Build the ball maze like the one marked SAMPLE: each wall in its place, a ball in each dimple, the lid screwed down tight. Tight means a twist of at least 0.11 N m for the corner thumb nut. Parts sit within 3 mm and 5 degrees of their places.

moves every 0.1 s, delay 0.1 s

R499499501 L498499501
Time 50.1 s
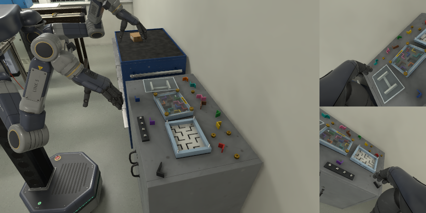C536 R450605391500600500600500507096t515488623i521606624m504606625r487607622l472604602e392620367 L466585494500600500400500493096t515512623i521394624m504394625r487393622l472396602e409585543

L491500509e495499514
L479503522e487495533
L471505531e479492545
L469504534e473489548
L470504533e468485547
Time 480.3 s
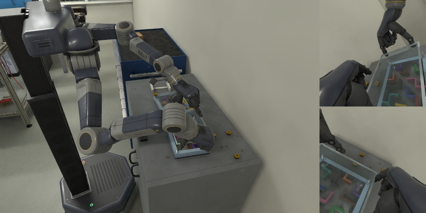C536 R533643379495597524598500520063t517492623i515597626m506543574r490540566l479539560e444630372 L532638420524594477434533567064t515507624i515400625m506456574r490459566l479461560e455583510

L497498496
hold
hold
Lt504490503
hold
Ri503499501
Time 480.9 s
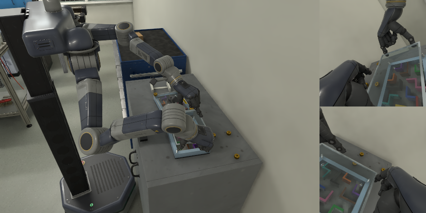C536 R533643379495597524598500520063t517492623i515597626m506543574r490540566l479539560e444630372 L532638419524594477434533567066t514509624i515400625m506456574r490459566l479461560e455583510

hold
Lt504488503
hold
Ri504500500 Lt505487502
Ri504501500
Ri504502499
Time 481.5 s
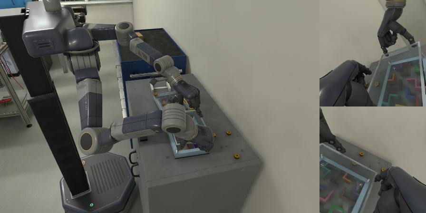C536 R533643379495597524598500520063t517492623i515598626m506543574r490540566l479539560e444630372 L532638419524594477434533567064t514507624i515400625m506456574r490459566l479461560e455583510

hold
Ri503501500
Ri503500500 Lt505489502
Ri503499501
Ri503498501
Ri502497501
hold
Ri503497501
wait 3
Ri503497501
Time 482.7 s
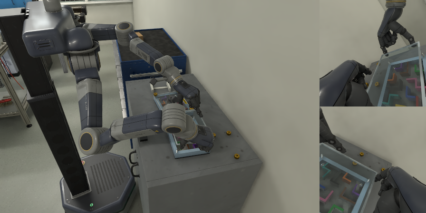C536 R533643379495597524598500520063t517492623i515597626m506543574r490540566l479539560e444630372 L532638419524594477434533567063t515507624i515400625m506456574r490459566l479461560e455583510

Lt505489502
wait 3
Lt505490502
hold
hold
Ri504498501 Lt505490502
hold
Lt506490502
hold
Lt505491502
hold
hold
Ri503498500
Ri503499500
hold
hold
Ri502498501
Lt504490503
Ri502497501
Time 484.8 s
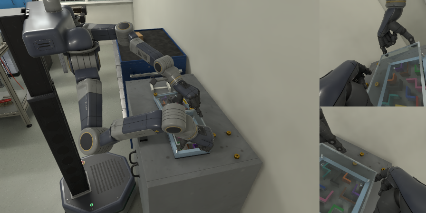C536 R533643379495597524598500520063t517492623i516598625m506543574r490540566l479539560e444630372 L532638419524594477434533567065t515508624i515400625m506456574r490459566l479461560e455583510

hold
Ri503497501 Lt504488503
hold
Lt504488502
Lt504487502
Lt505488502
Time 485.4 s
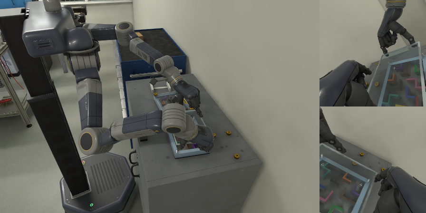C536 R533643379495597524598500520063t517492623i515597626m506543574r490540566l479539560e444630372 L532638419524594477434533567064t514507624i515400625m506456574r490459566l479461560e455583510

Lt505488502
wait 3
R498501504 L497501497
R498504505i503498501e503505506 L496503497
R498506505e504508509 L495505497
R497507505500498500500e503508508 L495506498
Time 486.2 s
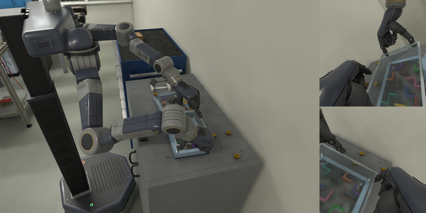C536 R533645379495597524598500520063t516492623i515597626m506543574r490540566l479539560e445632374 L532640420524594477434533567064t515507624i515400625m506456574r490459566l479461560e455584510

R497507504 L496507498499499500500
R498506504500498500500i503499500 L496506498
R498506504 L496505497499499500500t506489502
R498505504 L496504497
R498504503 L497503497
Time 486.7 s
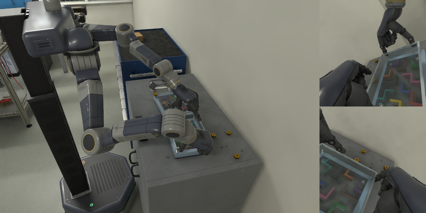C536 R533648379494597524598501521063t516492623i515597626m506543574r490540566l479539560e444634376 L531643420524594477433533567063t515507624i515400625m506456574r490459566l479461560e455585510

R499502503 L497501497
hold
Ri504498501
Lt504490502
hold
hold
Ri503497501 Lt504490502
hold
hold
Ri502498501
Lt504490502
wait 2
